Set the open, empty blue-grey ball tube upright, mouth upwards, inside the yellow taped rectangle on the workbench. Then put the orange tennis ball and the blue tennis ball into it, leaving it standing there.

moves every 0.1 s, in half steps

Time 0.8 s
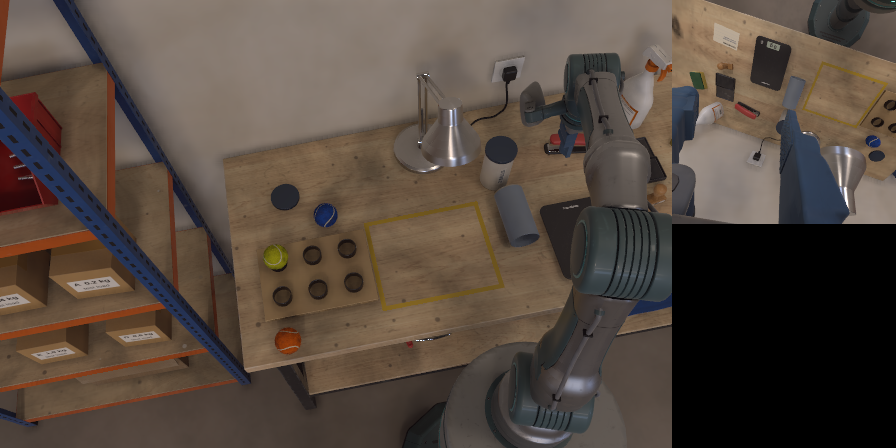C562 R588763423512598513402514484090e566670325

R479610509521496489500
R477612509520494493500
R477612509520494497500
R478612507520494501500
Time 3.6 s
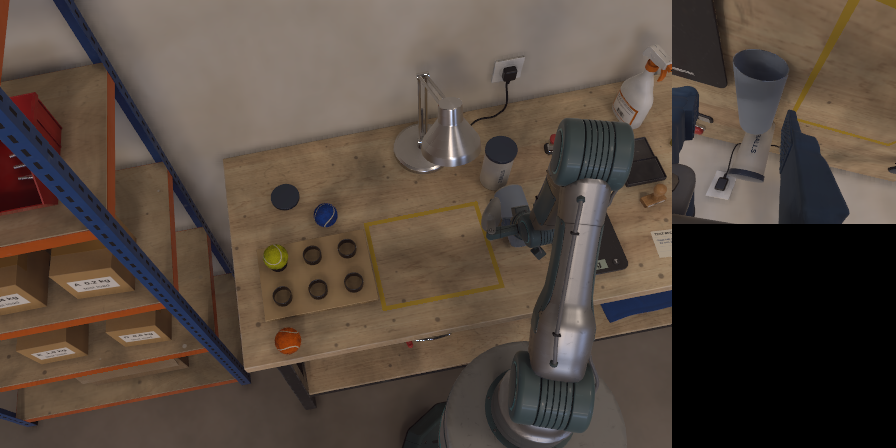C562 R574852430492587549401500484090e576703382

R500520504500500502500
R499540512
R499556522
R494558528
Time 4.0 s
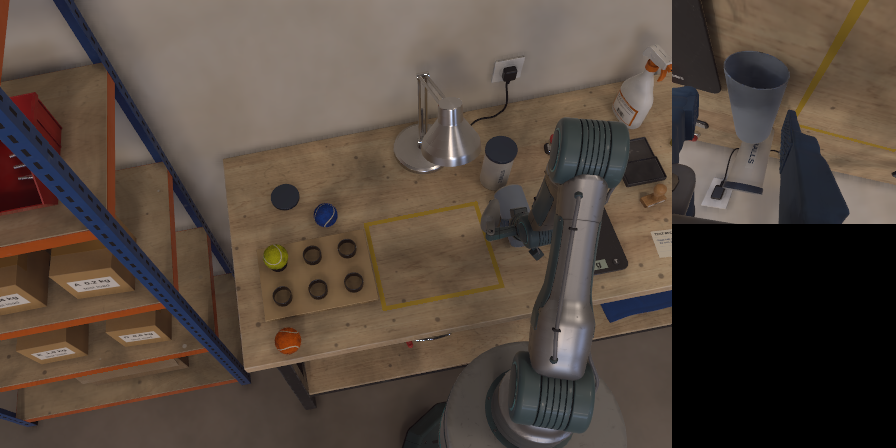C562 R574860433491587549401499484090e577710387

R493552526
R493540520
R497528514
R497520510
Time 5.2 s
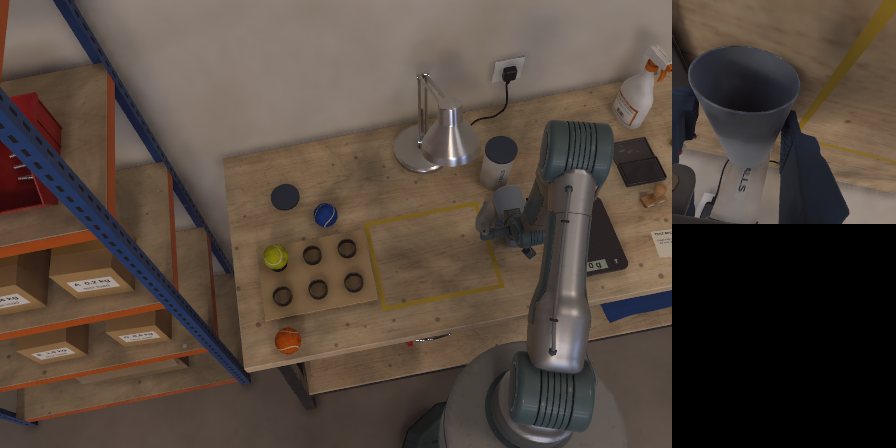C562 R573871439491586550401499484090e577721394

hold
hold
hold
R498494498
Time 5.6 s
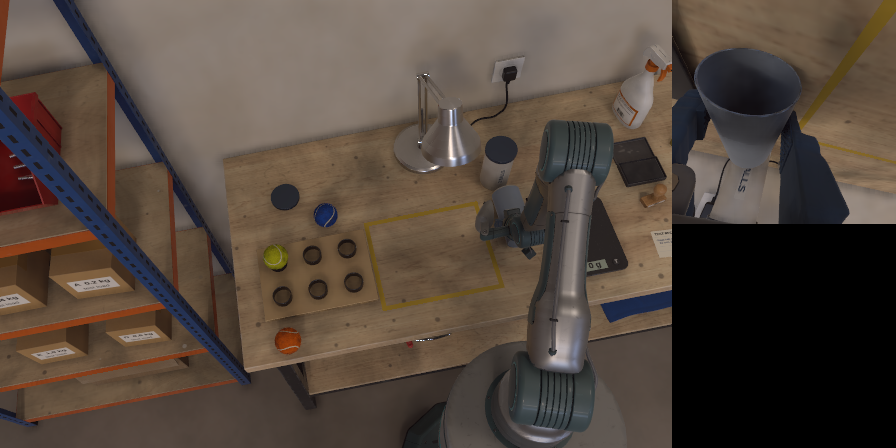C562 R573871439491586550401499484079e577721394

R500482494
R503466490
R503450484
R503444482
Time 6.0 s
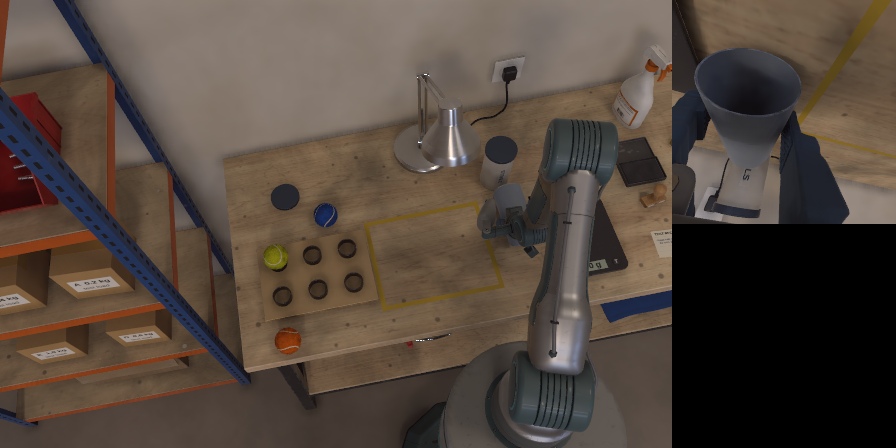C562 R574865437491586550401499484079e577715391

R501448482
R501460486
R499478490
R498490496
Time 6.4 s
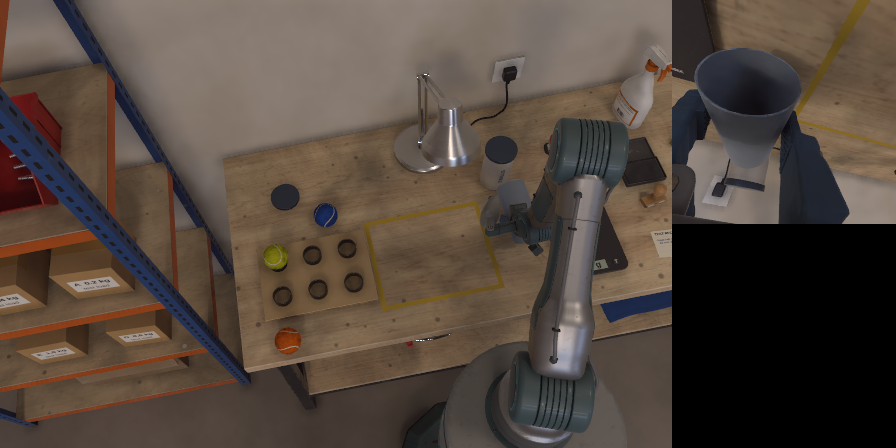C562 R574857435491586550401499484079e577708386

hold
hold
R481492489494496496500
R459486478486488493500
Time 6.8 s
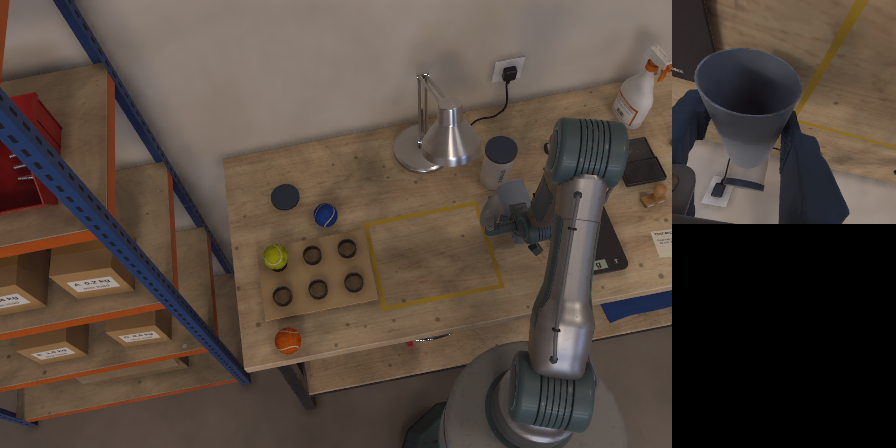C562 R573857434491587548402500483079e576707386

R438482467481482489500
R428480462477478487500
R424478460475476485500
R424478462473476485500
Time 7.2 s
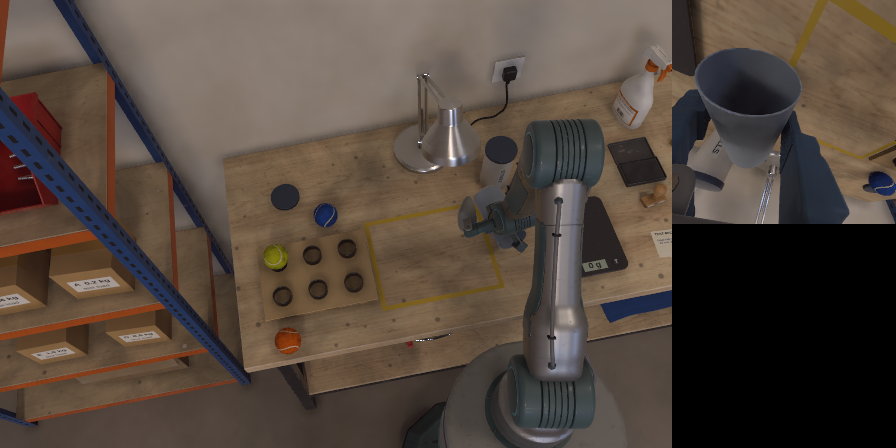C562 R560853428494594533405505468079e563700381

R426482462473478485500
R432482464473478483500
R436484464475478481500
R438486465475478481500
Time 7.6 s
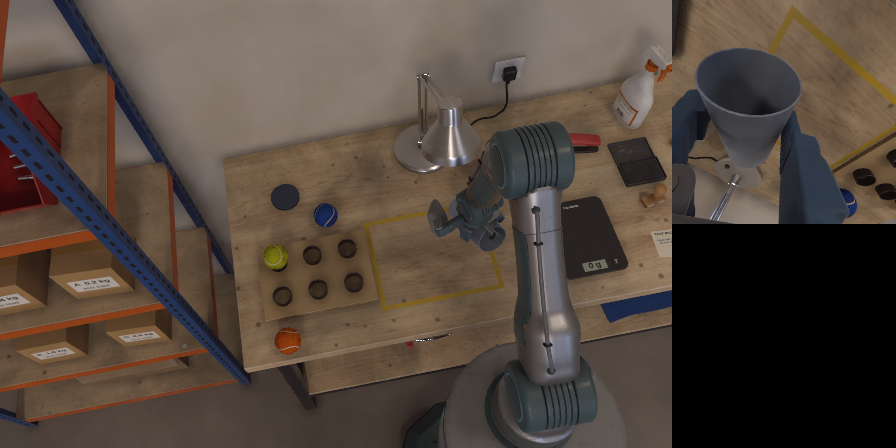C562 R546849421502599515412509453079e550697377

R442486467473480481500
R446488469471480480500
R449488471471482480500
R453488471473484481500
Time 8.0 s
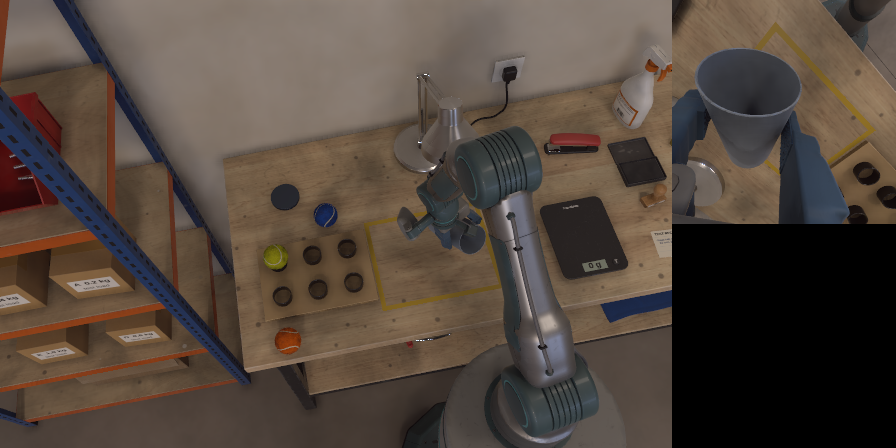C562 R534847415516599497421511439079e538699375

R455486472473484479500
R455488472471486476500
R457488472471488476500
R459490472471488476500
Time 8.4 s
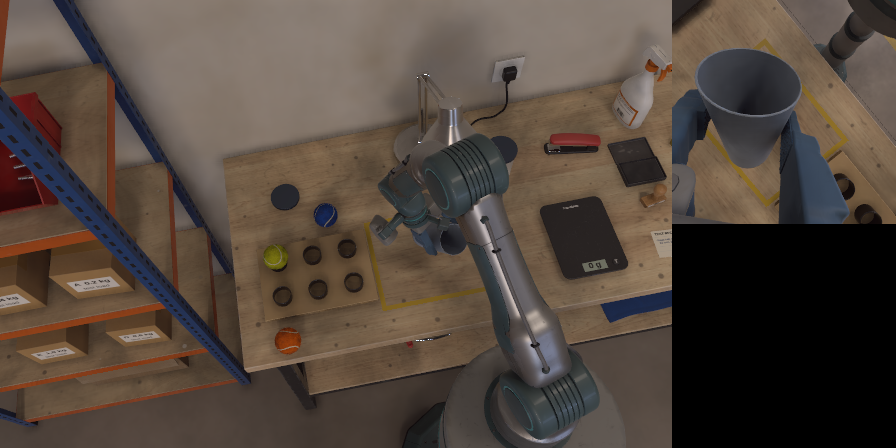C562 R525845409533592480430510429079e527705376

R461490472471490476500
R461490474471490476500
R463490476471492476500
R463490476471494476500
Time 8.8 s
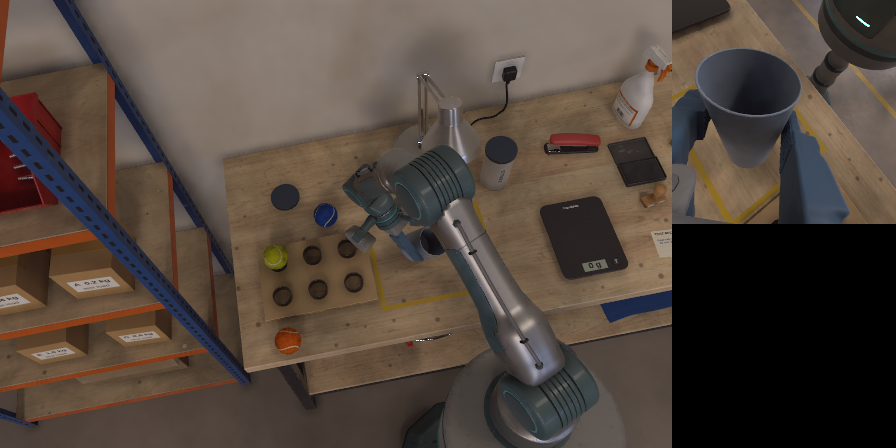C562 R516843404549580466437506423079e516715378

R465490474471496474500
R465492474471496474500
R467502476471496476500
R471514478473496479500
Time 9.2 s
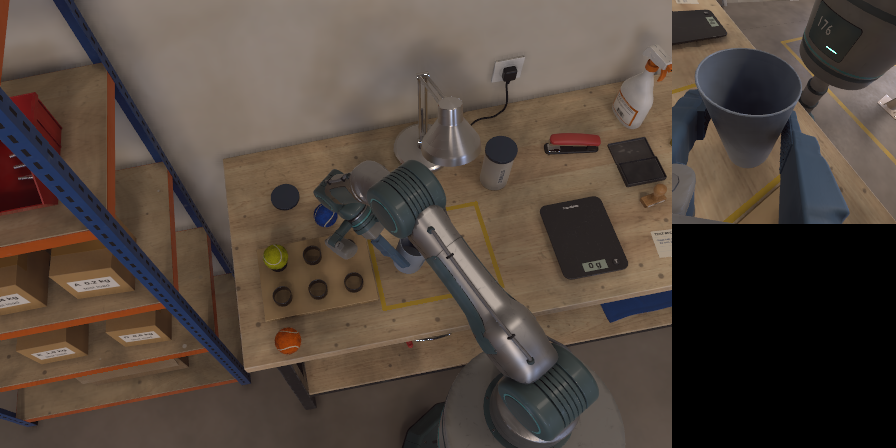C562 R508842400563562453440501420079e505730381

R481534483481498483500
R489550489489500489500
R496550494494500496500
R500538496
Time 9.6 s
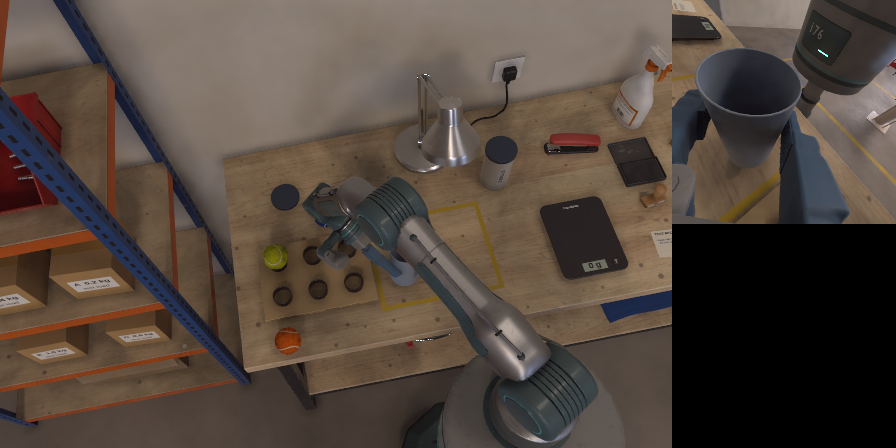C562 R505851398569550448440498420079e500746383

R502526498
R502518498
R502510500
hold
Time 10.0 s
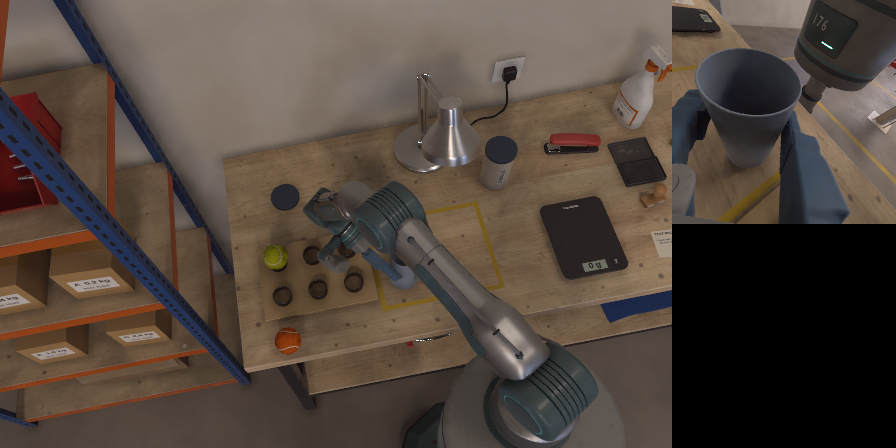C562 R505856398569551448441498420079e499750383

hold
R502498498500500500500
hold
hold
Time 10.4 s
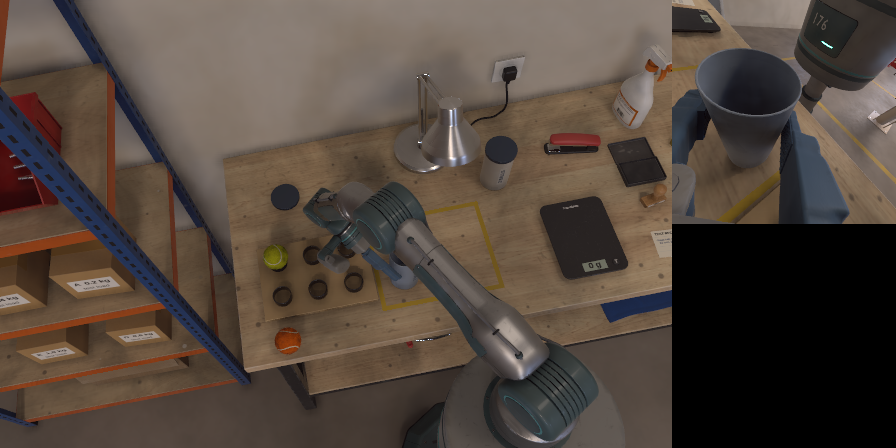C562 R504856398569550448441498420079e499750383

R504498498500500500514
hold
hold
hold
R500494498
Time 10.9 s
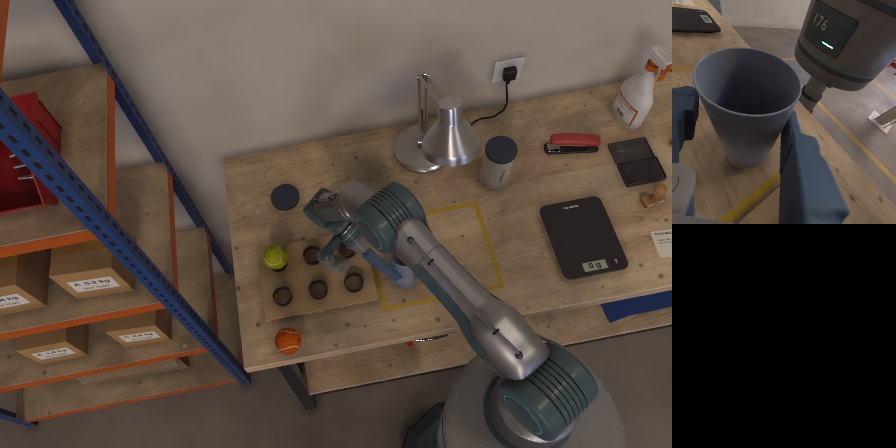C562 R505856398569550448441498420090e499751384

R486486505
R469474514
R457460526
R448448527502500502500
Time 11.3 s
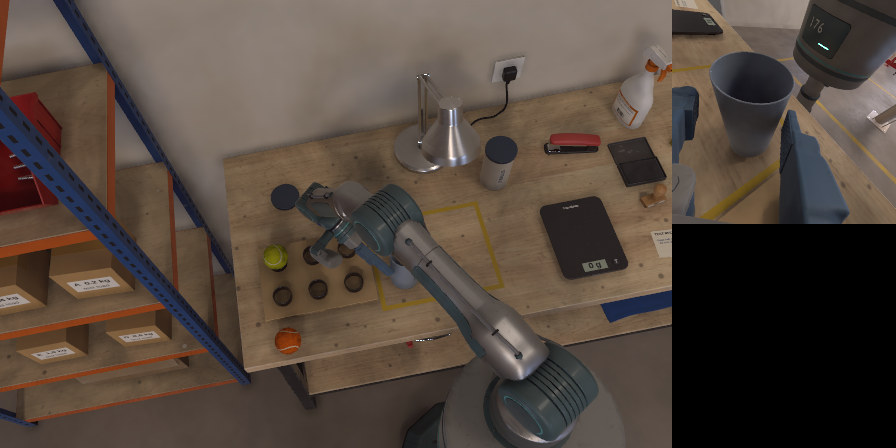C562 R499851401569550448441498420090e498751383

R431448516508502504500
R412456495516504509500
R399474471523506513500
R399490450527510517500
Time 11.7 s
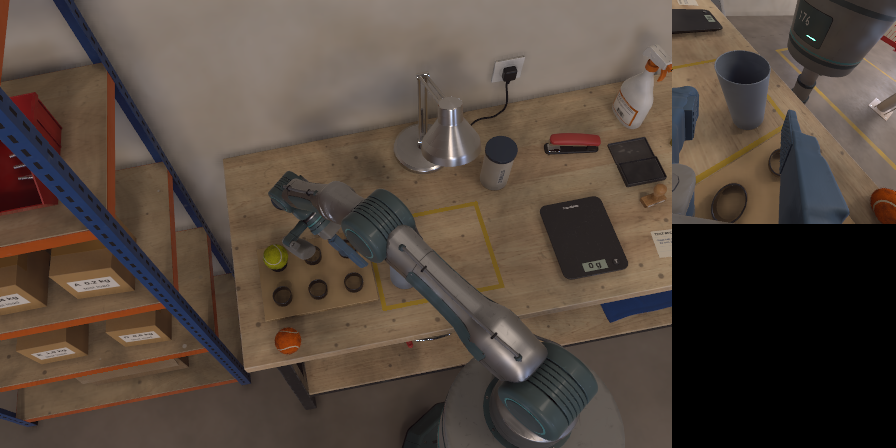C562 R481843401565559452439503421090e493748377

R399502442527512519500
R399504442527516519500
R397504442527518521500
R397504440525520523500
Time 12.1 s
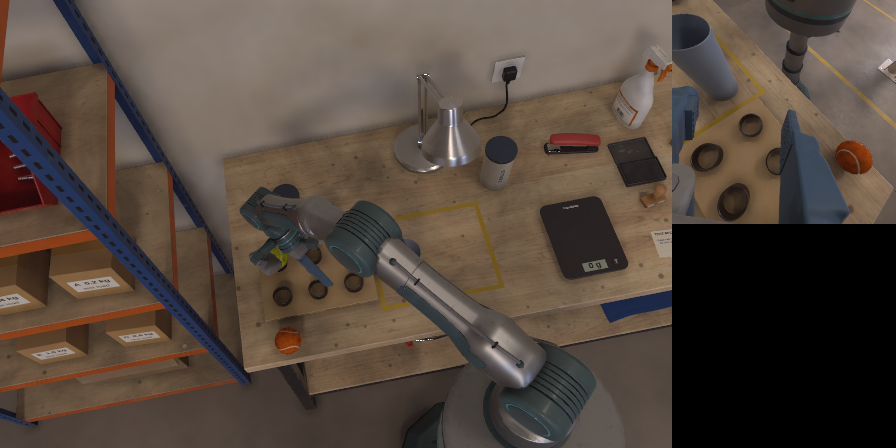C562 R460844390552575459431509429090e487739367

R397502438523522523500
R397502440521526523500
R395500442519528523500
R397502442517528525500
